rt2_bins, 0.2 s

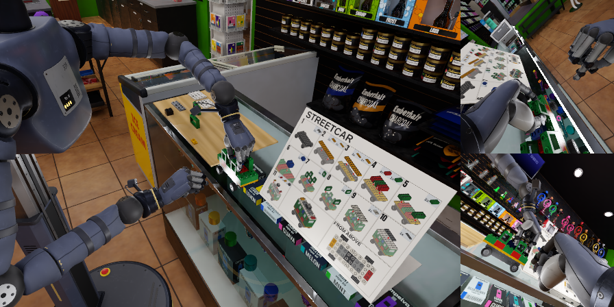R 454 -48 73, 78 37 -50, 45 22 87, 0, tips 21 44 80, 18 47 124, 6 43 74, -10 40 66, -22 39 60. L 547 26 86, 0 -2 -100, -47 88 -2, 15, tips 15 -26 124, 15 -66 126, 7 -45 62, -10 -43 56, -22 -42 51. Base. Camera 511 -748 674, 2 82 -58, 100 -3 0

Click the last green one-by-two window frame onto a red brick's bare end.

0 128 128 128 128 128 128 255 128 128 128 128 128 128 128 128 128 128 128 128 128 128 128 128 128 131 128 128 128 255 128 128 128 128 128 128 128 128 128 128 128 128 128 128 128 128 128 128
